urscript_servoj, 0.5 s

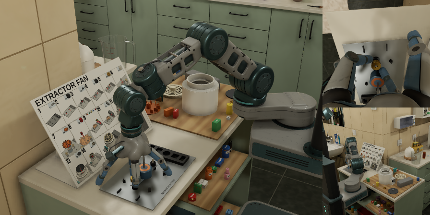R joints -33 -32 42 77 0 60 114, 392 519 48, 0 0 -100, 67 -75 0, 30, tips 0 -25 157, 105 0 152, 0 25 157, -105 0 152. Torso joints 520. Base. Camera -175 1286 797, 46 -75 -47, -86 -51 -1
servoj([-0.5842, -0.5600, 0.7409, 1.3511, -0.0049, 1.0536, 1.9894])
rq_move(207)
set_thumb([0.000, -0.025, 0.157])
set_index([0.105, 0.000, 0.152])
set_middle([0.000, 0.025, 0.157])
set_ring([-0.105, 0.000, 0.152])
set_torso([0.520])
set_base([0.000, 0.000, 0.0000])

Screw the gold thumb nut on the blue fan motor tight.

servoj([-0.5402, -0.6174, 0.7592, 1.3143, -0.0004, 1.0701, 1.3879])
rq_move(204)
set_thumb([0.000, -0.026, 0.158])
set_index([0.123, 0.000, 0.139])
set_ring([-0.122, 0.000, 0.139])
set_base([0.000, 0.000, -0.0003])
